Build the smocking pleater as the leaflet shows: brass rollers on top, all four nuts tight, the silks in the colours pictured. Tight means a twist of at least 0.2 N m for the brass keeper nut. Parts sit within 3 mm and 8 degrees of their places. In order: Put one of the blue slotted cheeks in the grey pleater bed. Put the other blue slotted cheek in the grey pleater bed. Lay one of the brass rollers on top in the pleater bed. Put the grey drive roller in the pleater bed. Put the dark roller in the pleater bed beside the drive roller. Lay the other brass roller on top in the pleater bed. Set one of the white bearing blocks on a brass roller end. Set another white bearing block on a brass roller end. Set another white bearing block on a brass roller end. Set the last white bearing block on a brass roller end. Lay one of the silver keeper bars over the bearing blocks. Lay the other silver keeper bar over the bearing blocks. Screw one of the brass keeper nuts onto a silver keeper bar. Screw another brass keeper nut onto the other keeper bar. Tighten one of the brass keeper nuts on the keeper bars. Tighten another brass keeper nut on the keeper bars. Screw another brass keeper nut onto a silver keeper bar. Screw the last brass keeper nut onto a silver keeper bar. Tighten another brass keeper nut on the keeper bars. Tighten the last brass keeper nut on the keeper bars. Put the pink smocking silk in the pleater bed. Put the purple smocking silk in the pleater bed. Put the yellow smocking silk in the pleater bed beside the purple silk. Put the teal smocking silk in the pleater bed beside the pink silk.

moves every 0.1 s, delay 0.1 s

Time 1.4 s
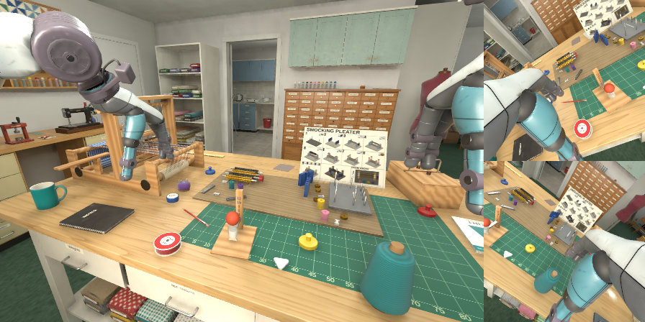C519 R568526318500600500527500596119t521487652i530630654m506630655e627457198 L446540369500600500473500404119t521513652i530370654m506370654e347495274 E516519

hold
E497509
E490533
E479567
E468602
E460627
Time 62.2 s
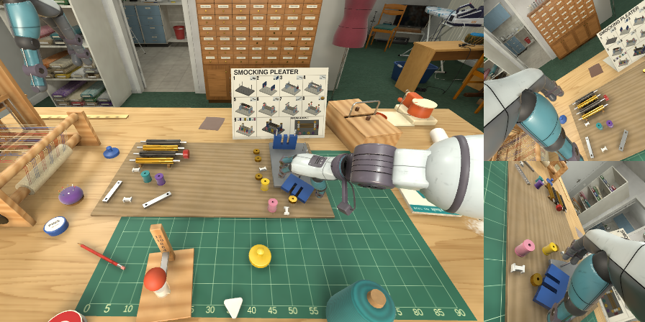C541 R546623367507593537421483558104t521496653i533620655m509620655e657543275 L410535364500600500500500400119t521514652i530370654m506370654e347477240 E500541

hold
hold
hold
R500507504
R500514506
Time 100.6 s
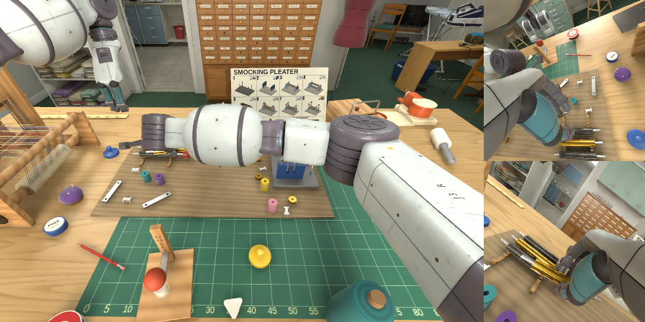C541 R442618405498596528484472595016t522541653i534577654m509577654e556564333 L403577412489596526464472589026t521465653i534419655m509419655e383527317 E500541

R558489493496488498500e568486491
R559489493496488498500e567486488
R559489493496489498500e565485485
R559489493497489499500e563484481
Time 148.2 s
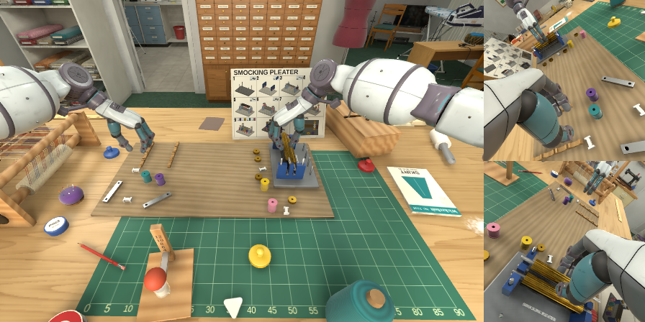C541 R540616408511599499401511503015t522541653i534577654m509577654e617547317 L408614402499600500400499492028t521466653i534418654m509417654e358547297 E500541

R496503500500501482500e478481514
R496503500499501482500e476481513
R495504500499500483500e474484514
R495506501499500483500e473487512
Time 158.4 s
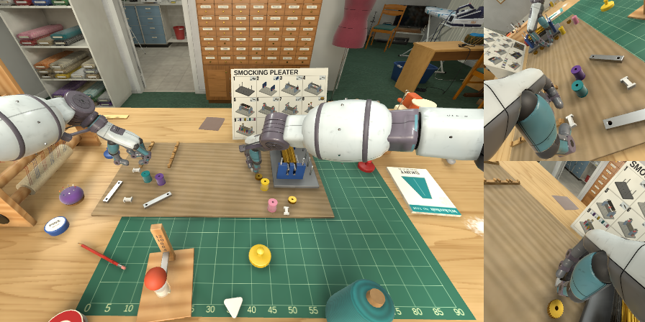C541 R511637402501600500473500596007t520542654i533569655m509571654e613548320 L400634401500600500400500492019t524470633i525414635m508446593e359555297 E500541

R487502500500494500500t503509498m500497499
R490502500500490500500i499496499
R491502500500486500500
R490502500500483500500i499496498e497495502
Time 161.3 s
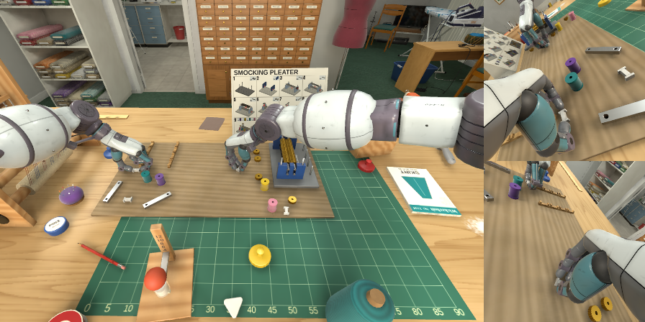C541 R497637402500600500423500564007t521543653i534569655m509571654e605545324 L400642401501600500400501493013t524465633i526418635m508446593e361560298 E500541

Li500505500
Lt500498500i500505501
Lt500501499i500501499m500500499
Lt500499499i500501499m500500496
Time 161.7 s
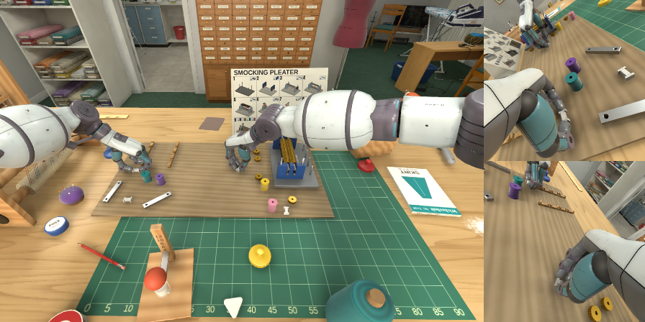C541 R497637402500600500423500564007t521542653i534569655m509571654e605545324 L400642401501600500400501493010t524464634i526422636m508446593e361559298 E500541

hold
L500501500t501496499i501503500m500500496
Lm500500496
Lm500500496
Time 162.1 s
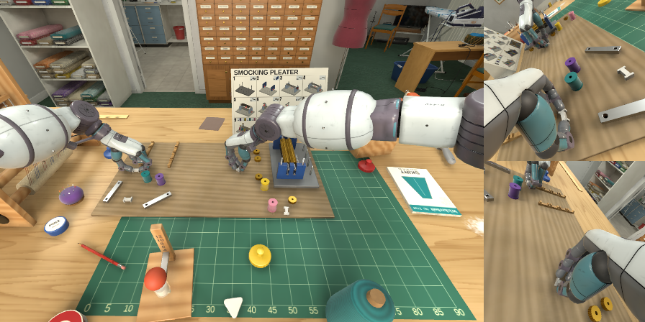C541 R497637402500600500423500564007t521542653i534569655m509571654e605545324 L400642401501600500400501493010t524464633i526422635m508446589e361560298 E500541

Li500503499m500500496
Lt500496499m500500496
Lm500500496
Rt501504499i500498499m500499499
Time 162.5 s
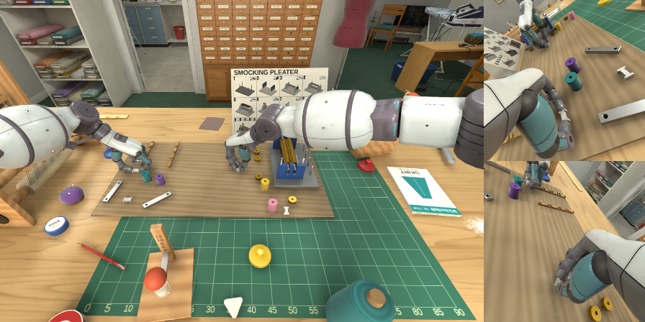C541 R497637402500600500423500564007t521542653i534569655m509571654e605545324 L400642401501600500400501493009t524464633i526423635m509445583e361560298 E500541

Rt501500500i500499500m500499500
Rt500499500i500501500m500501500
Rt500499500m500501500
Rt500499500i500501500m500502500
Rt500498500i500502500m500502500
Rt500494500i500506500m500505500
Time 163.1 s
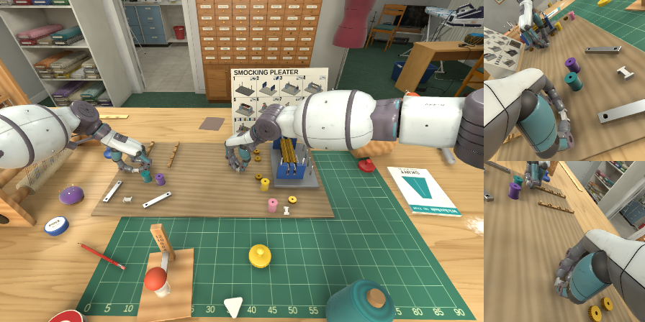C541 R497637402500600500423500564010t521541653i534570655m509572654e605545324 L400642401501600500400501493009t524464633i526423635m509445581e361560298 E500541

Rt501490500i500512500m500508500
Rt501488500i500514499m500508500
Rt501490500i499513499
Rt500493500i500507500
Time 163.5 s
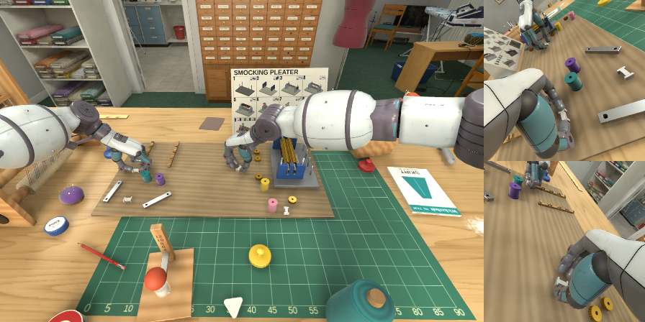C541 R497637402500600500423500564029t521532653i534583654m509581654e605545324 L400642401501600500400501493009t524464633i526423635m509445581e361559298 E500541

Ri500499501
R500496500i500496501 L500499501
R500488500t500504500i500499500e501490500 L500495500
R503475501i500498500 L500491500
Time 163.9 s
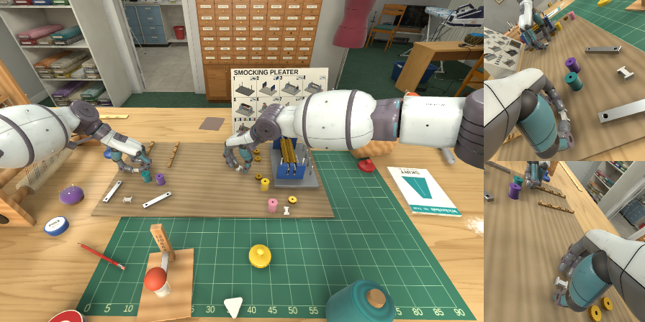C541 R497636402500600500423500564035t521527653i533584655m509582654e605545324 L400642401501600499400500493009t524464633i526423635m509445581e361559298 E500541

R508464501t500505500i500498500 L500487500e498491500
R519463500t500501500i500498500m500499500 L503483500500499500500e497489499
R534469501t500504499i500497499m500498499 L509478502500497500500e496487498
R548478502t500501500i500499500m500501500 L522478505500493500500
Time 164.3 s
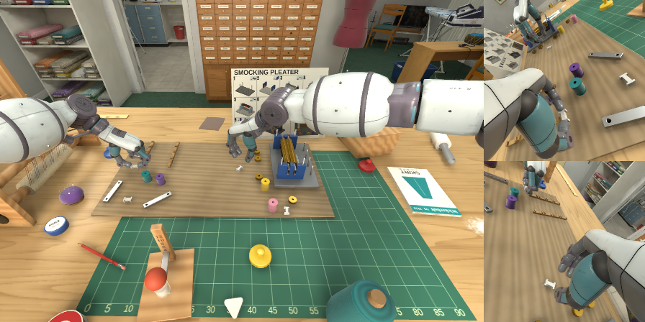C541 R502623403500600501423500564029t522532653i533583655m509581654e610538322 L401636401501600500400500492009t524464633i526423635m509445581e360556297 E500541

R554484503t500502500i500499500m500499500e535495478 L540481509500489500500
R556488503t500504500i500498500m500498500e533496477 L553486511500485500500
R557489502t500499500i500501500m500501500e532498476 L557488512500483500500
R556488502t500499500i500501500e531500475 L556488513500483500500
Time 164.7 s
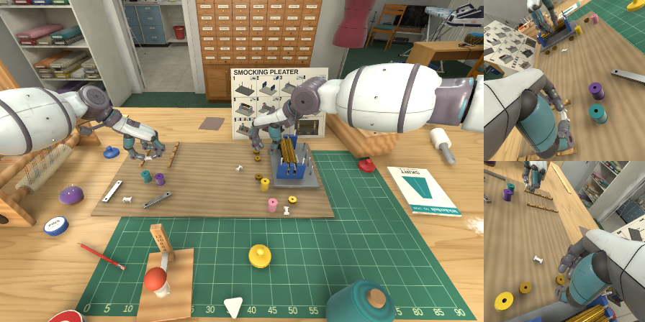C541 R523616403500600500423500564024t522536653i533581654m509580654e623535313 L417629405500600499403500476009t524464633i526423635m509445581e359552298 E500541

R556489502t500498501e529502476 L557488512501483500500
R556489502e527502476 L557489512501483500500
R556489502e525501476 L557487512501483499500
R555489503e523501476 L557486512501483499500
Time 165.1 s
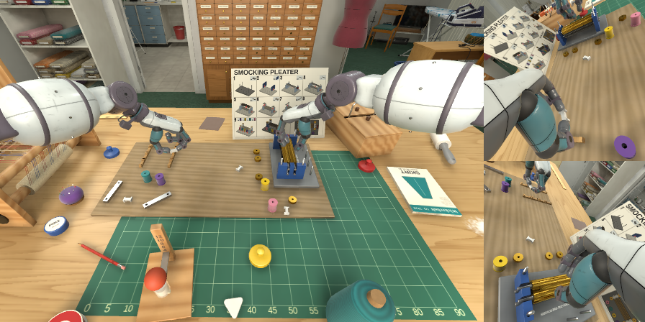C541 R546612404500600500423500564028t522534653i533582654m509582654e635536303 L440624410500600499411499454009t524464633i526423635m509445581e364547303 E500541

R556490503e520502479 L557488511501483500500
R556491502e519502479 L557489511501482500500
R556489503e517502480 L557488512501482500500
R553488503e514502483 L557487512501483500500
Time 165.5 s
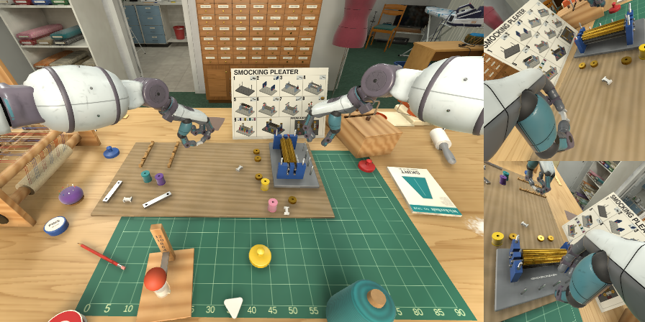C541 R568607405500600500423500564028t522534654i533582654m509582654e644536294 L463619414500600499425499433009t524464633i526423635m509445581e373538311 E500541

R548490503e511499485 L557487511501483500500
R539493503 L557488511500483500500
R529494502500500499500 L557487512501483500500
R517498501 L557490512501483500500
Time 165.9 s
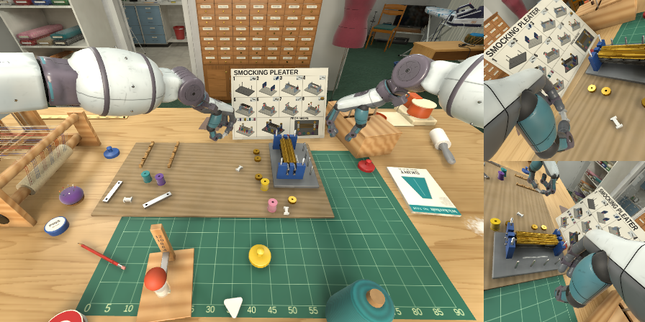C541 R587603406500600500423500564028t522534654i533582654m509582654e649537288 L485614419501600499443499418009t524464633i526423635m509445581e388528321 E500541

L556489513501482500500e553484521
L556488513501482501500e556485519
L556487512501483501500e560488518
L557488511501483501500e561492515
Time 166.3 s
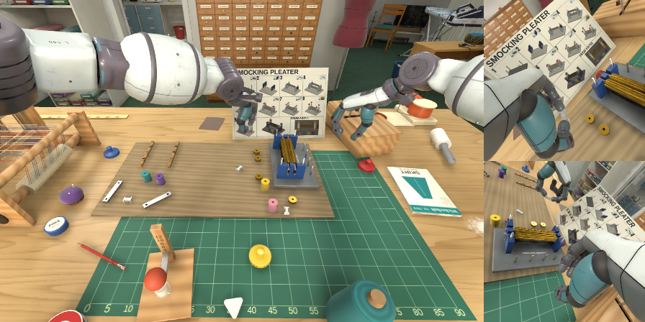C541 R590603406501600500423500564028t522534654i533582654m509582654e650537287 L508609424501600499465500406009t524464633i526423635m509445581e409522329 E500541

L557487512501483501500e565495513
L556495511500483501500e566501510
L553503511501484500500e565505507
L541517508501487500500
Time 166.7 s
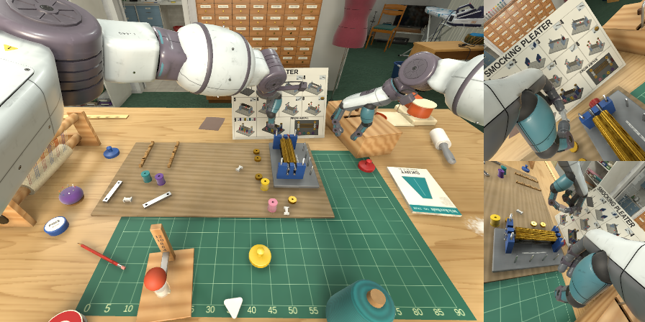C541 R589602406501600500423500564028t522534654i533582654m509582654e650537287 L530605428501600499487499401009t524464633i526423635m509445581e434520334 E500541

L525529505501492501500
L510534503
L503530501
L499518501
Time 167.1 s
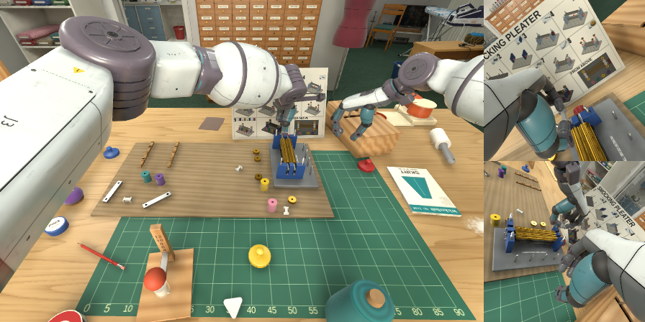C541 R589603406501600500423500564028t522534654i533582654m509582654e649537287 L540616430500600499497499400009t524464633i526423635m509445581e450527336 E500541

L500509499
hold
hold
Lt501497499m500499500
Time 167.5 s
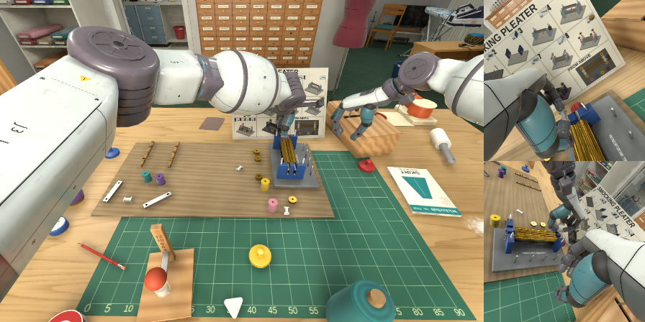C541 R590603406501600500423500564028t522534654i533582654m509582654e650537287 L540619430500600500497500400009t524464633i526423635m509445581e451530336 E500541

R500500500
hold
L499500500500499500500
L499502500500498500500
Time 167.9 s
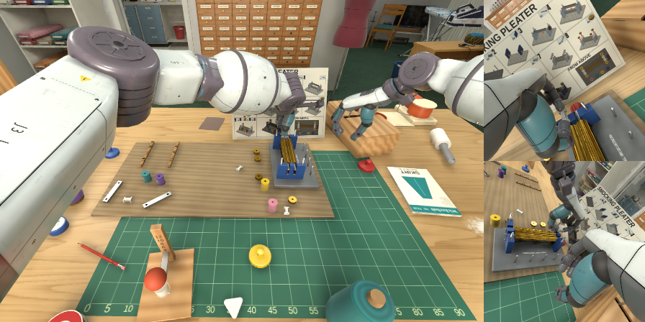C541 R590603406501600500423500564028t522534654i533582654m509582654e650537287 L540620430500600500497500400010t524464633i526423635m509445581e451530336 E500541

L499504500500497500500e504499500
L499506499500497500500
L499505500
L499505500500499500500
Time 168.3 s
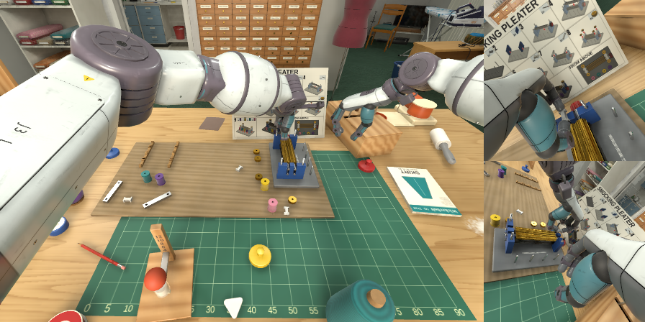C541 R590603406501600500423500564028t522534654i533582654m509582654e650537287 L539621430500600500500500400010t524464633i526423635m509445581e452530336 E500541

L500505500500499500500
hold
hold
hold
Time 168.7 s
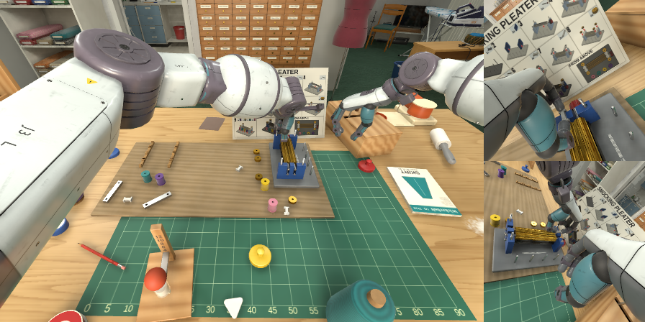C541 R590603406501600500423500564028t522534654i533582654m509582654e650537287 L539623430500600500501500400010t524464633i526423635m509445581e452531336 E500541

Lt501498499
Lt500499500i500501500
Lt500501500i500499500
hold
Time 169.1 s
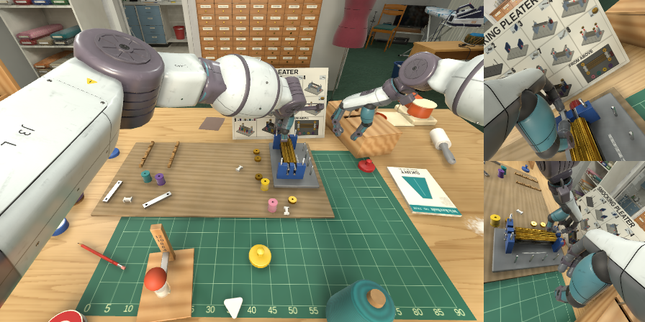C541 R590603406501600500423500564028t522534654i533582654m509582654e650537287 L539623430500600500501500400010t525464633i526422635m509445581e452531336 E500541

Lt500501500i500499500
Lt500501500i500499500
Lt500504501i500497500
Lt500505500i499495500
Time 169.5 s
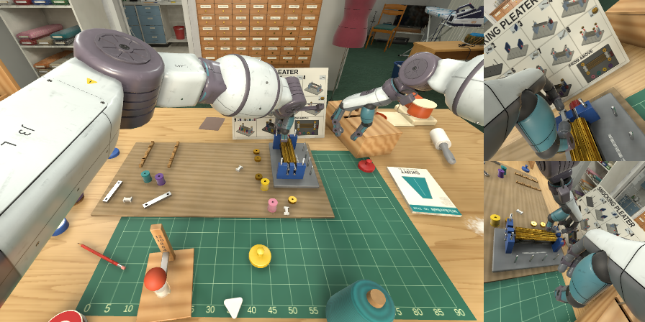C541 R590603406501600500423500564028t522534654i533582654m509582654e650537287 L539623430500600500501500400013t524466633i526421635m509445581e452531336 E500541

Lt500503500i499495500m500501504
Lt500500499m500500507
L500499500m500500508
L499491500m500500504
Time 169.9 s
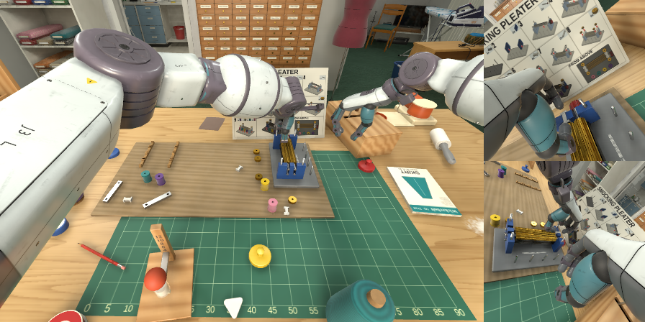C541 R590603406501600500423500564028t522534654i533582654m509582654e650537287 L539622430500600500501500400018t524469633i525416635m509445585e452531336 E500541

L498483500m500500504
L493472497500503500500m500501504e485480498
L486469491500506500500e474475497
L473480482500511500500m500500502e455478496
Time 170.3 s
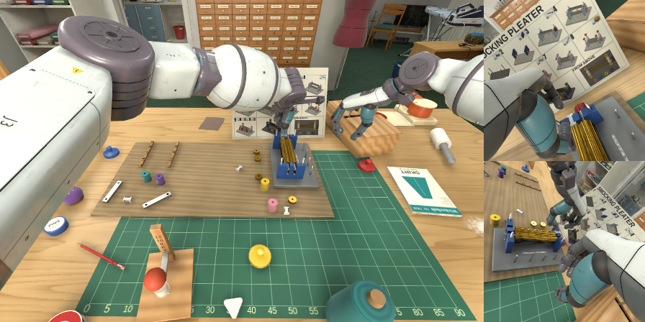C541 R589603406501600500423500564028t522534654i533582654m509582654e650537286 L538615429500600500499500400018t524469633i525415635m509446591e449527336 E500541

L462497475500516500500e441486494
L455512472499519499500m500500501e434495492
L454514472499520499500e435499489
L454519471499519500500e439503487
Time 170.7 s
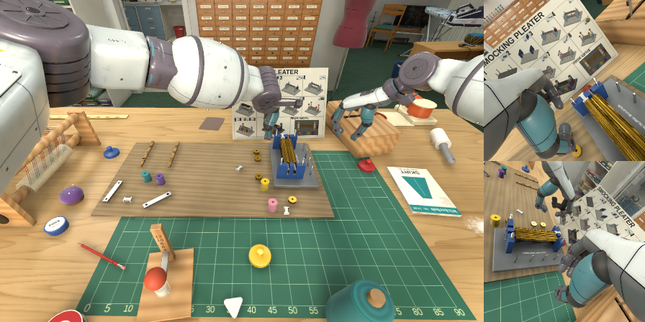C541 R590602406501600500423500564028t522534654i533582654m509582654e650537287 L523613420500600501477501403018t524469633i525415635m509446593e429520334 E500541

L456519470499519500500e443505485
L456520470499519500500e446506483
L458521471499518500500e452507483
L466527477498515500500e463511486
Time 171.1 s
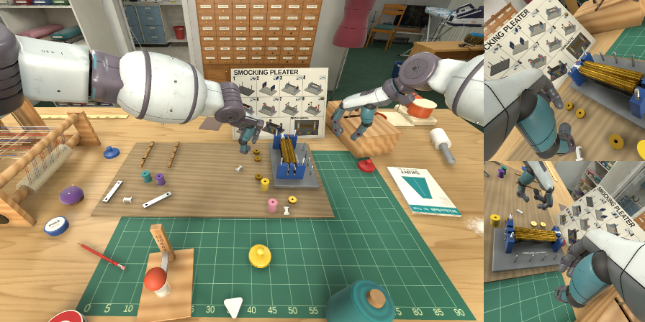C541 R590603406501600500423500564028t522534654i533582654m509582654e650537287 L505621408499600502453501412017t524469633i525415635m509446593e405522328 E500541

L477532484498510499500e479515493
L489530492499505499500e491515498
L495523497499502500500e497512500
L499513499
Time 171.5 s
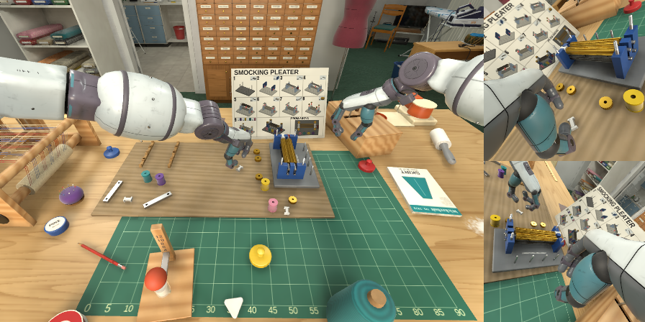C541 R590603406501600500423500564028t522534654i533582654m509582654e650537287 L497632402500600501442501418017t524469633i525415635m509446593e395526324 E500541

hold
hold
hold
hold
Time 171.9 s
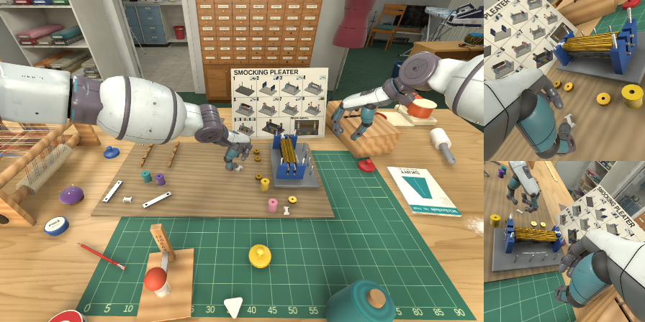C541 R590603406501600500423500564028t522534654i533582654m509582654e650537287 L497634402500600500442500419017t524469633i525415635m509446593e395529324 E500541

L500506501
L500512501501500500500
L500515501
L500514501
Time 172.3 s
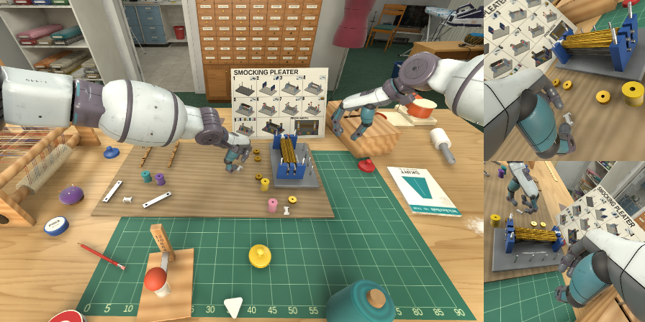C541 R590603406501600500423500564028t522534654i533582654m509582654e650537287 L497637402500600500442500419017t524469633i525415635m509446593e395530325 E500541

L500512501
L499511500
hold
L500503500
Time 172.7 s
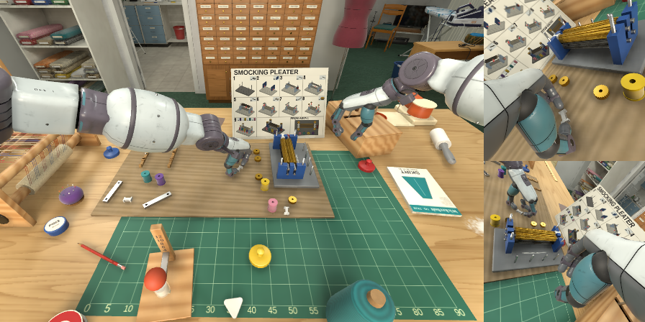C541 R590603406501600500423500564028t522534654i533582654m509582654e650537287 L497642402500600501442500419017t524469633i525415635m509446593e396534325 E500541

hold
Lt500497500i501503500
Lt500495500i501504500
Li501504500
Li500504501
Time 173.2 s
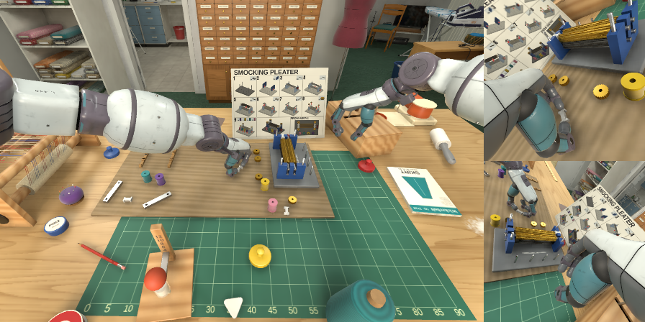C541 R590603406501600500423500564028t522534654i533582654m509582654e650537287 L497642402500600501442501419013t524465633i526419635m509446593e396535325 E500541

Lt500498500i500504501
Li500504501
Lt500501499i500500499m500500499
Lt500499499i500501499m500500496
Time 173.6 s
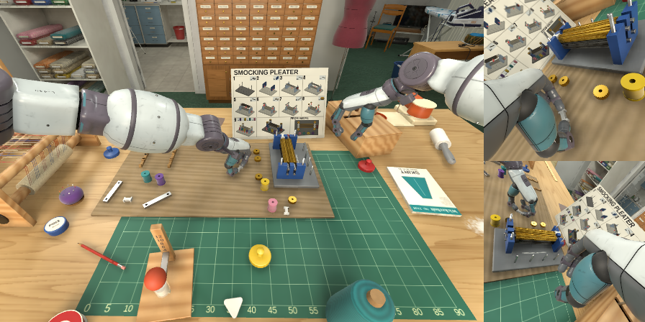C541 R590603406501600500423500564028t522534654i533582654m509582654e650537287 L497642403500600501442501419010t524464633i526422635m509446593e396535325 E500541

hold
Lt500497500i500503500m500500496
Lm500500496
L499500500t500497499m500500496
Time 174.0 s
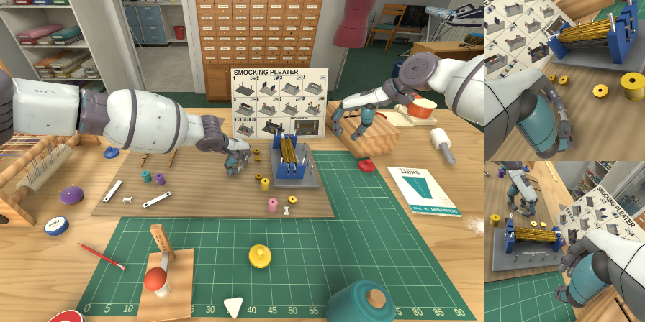C541 R590603406501600500423500564028t522534654i533582654m509582654e650537287 L497642402500600501442501419009t524464633i526422635m509446588e396535325 E500541

L499497500i500503499m500500496
L500494500m500500496e501493500
L501490500
L501488500m500499497
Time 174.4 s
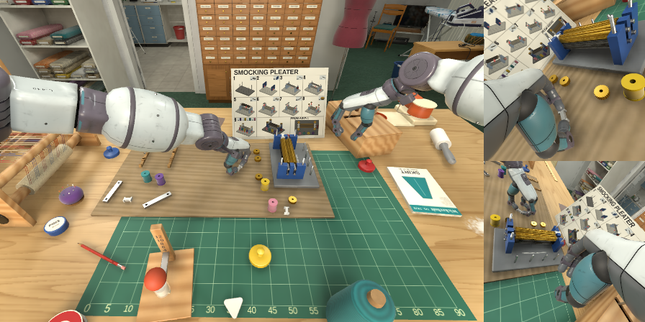C541 R590603406501600500423500564028t522534654i533582654m509582654e650537287 L497640402500600501442501419009t524464633i526422635m509446583e396534325 E500541

L501483499
L504476498500498500500
L516471494500493500500e505484501
L528471489499488500500e514486505
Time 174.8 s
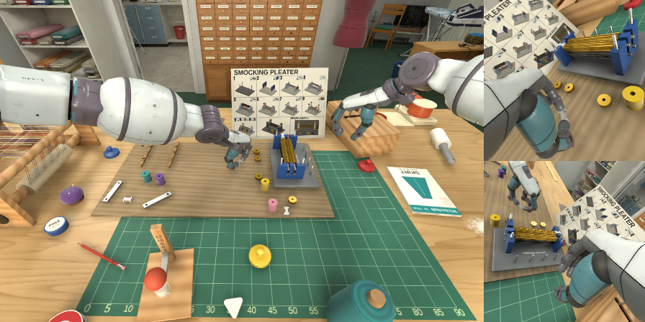C541 R590603406501600500423500564028t522534654i533582654m509582654e650537287 L498633402500600501444501417010t524464633i526422635m509445581e395530324 E500541

L539470486500485500500e522486508
L543469486500484500500e529485510
L543471484500483500500e534484511
L542470485500483501500e538483511
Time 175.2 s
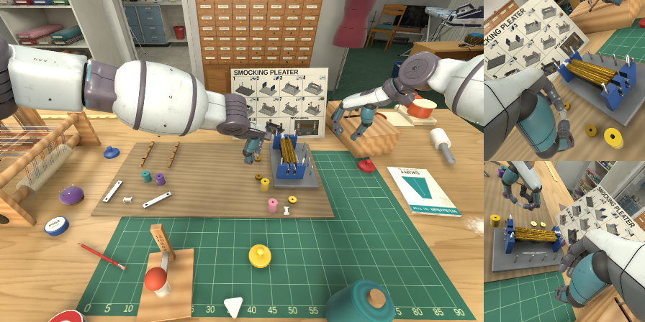C541 R590603406501600500423500564028t522534654i533582654m509582654e650537287 L513621396501600500462501408010t524464633i526422635m509445581e402524327 E500541

L543469485500483501500e540483510
L543471484500483501500e544483509
L541482485500484500500e545490509
L537496487500486500500e544495508
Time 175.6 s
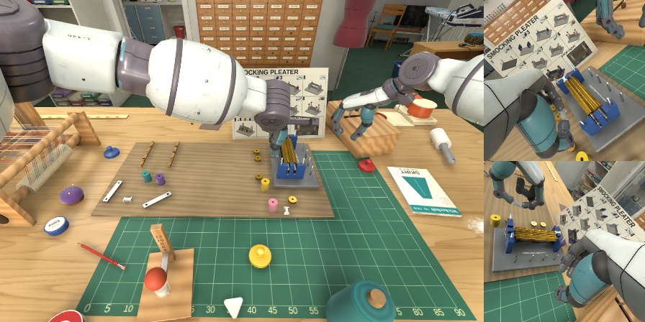C541 R590603406501600500423501564028t522534654i533582654m509582654e650537287 L530609390501600501485501401010t524464633i526422635m509445581e418518331 E500541

L525517491500490501500
L513527497500495501500
L503530499
L499522500
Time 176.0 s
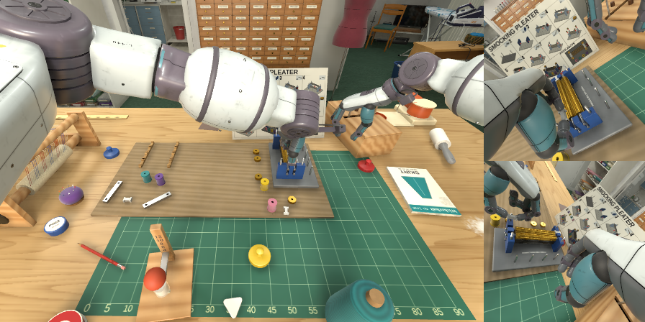C541 R589603406501600500423500564028t522534654i533582654m509582654e649537287 L538616387500600500497500400010t524464633i526422635m509445581e431519334 E500541

L499510500
hold
hold
hold
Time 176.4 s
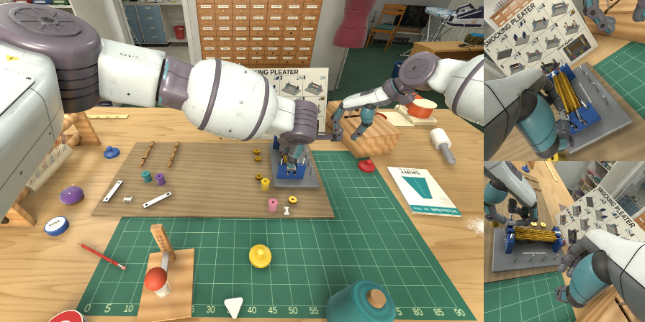C541 R590603406501600500423500564028t522534654i533582654m509582654e650537287 L538619387500600500497500400010t524464633i526422635m509445581e432523335 E500541

L500501500
hold
hold
L499503501500498500500
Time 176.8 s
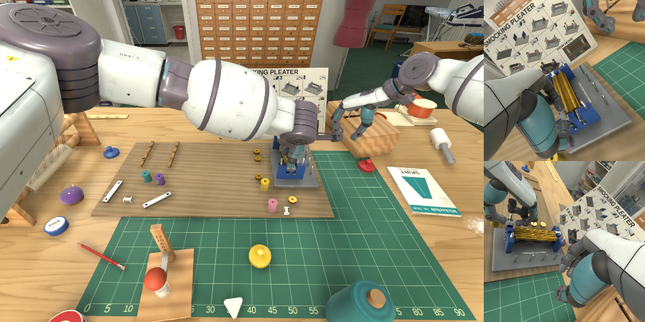C541 R590603406501600500423500564028t522534654i533582654m509582654e650537287 L538620387500600500497500400010t524464633i526422635m509445581e432523334 E500541

L499506501500496500500e505501501
L499508501500496500500
L499507501500497500500
L499506501
